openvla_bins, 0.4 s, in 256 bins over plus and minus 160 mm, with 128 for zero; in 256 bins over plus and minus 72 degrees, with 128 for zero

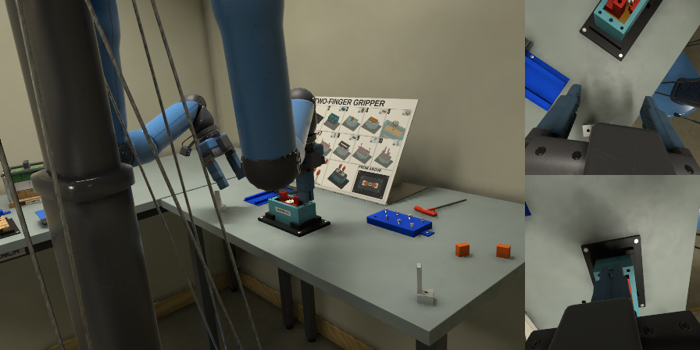R 107 50 1089, 10 96 27, -80 24 -55, 4. L -83 11 1218, 48 88 2, -48 29 -83, 80. Base. Camera 1238, -10 -96 -27

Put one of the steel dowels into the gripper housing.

128 130 128 128 128 128 1 128 128 128 128 128 128 218 128 128 128
